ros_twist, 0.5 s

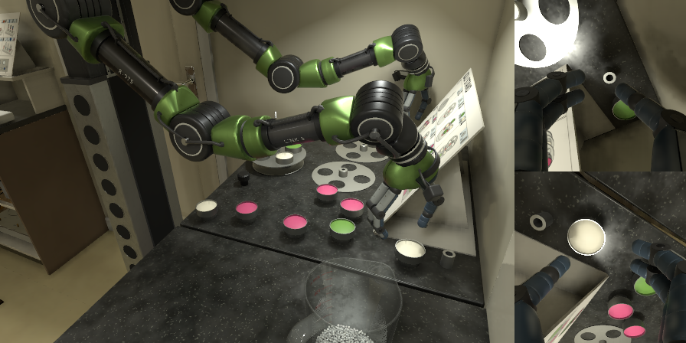R 768 -201 946, 0 0 -100, -82 -57 0, 65, tips 0 -42 145, 12 41 146, -12 40 147. L 746 333 962, -1 0 -100, 59 80 0, 32, tips 0 25 145, 12 -24 146, -12 -24 146. Base. Camera 771 -762 1353, -41 78 -48, 90 43 -7

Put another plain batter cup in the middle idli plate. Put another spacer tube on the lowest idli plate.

right_twist: {linear: {x: 0.027, y: 0.004, z: -0.020}, angular: {x: 0.00, y: 0.00, z: 0.00}}
right_gripper: {position: 0.066}
right_thumb: {thumb_x: 0.000, thumb_y: 0.000, thumb_z: 0.000}
right_index: {index_x: 0.000, index_y: 0.000, index_z: 0.000}
right_middle: {middle_x: 0.000, middle_y: 0.000, middle_z: 0.000}
left_twist: {linear: {x: 0.028, y: -0.001, z: -0.014}, angular: {x: 0.00, y: 0.00, z: 0.00}}
left_gripper: {position: 0.032}
left_thumb: {thumb_x: 0.000, thumb_y: 0.000, thumb_z: 0.000}
left_index: {index_x: 0.000, index_y: 0.000, index_z: 0.000}
left_middle: {middle_x: 0.000, middle_y: 0.000, middle_z: 0.000}
cmd_vel: {linear: {x: 0.000, y: 0.000}, angular: {z: 0.000}}
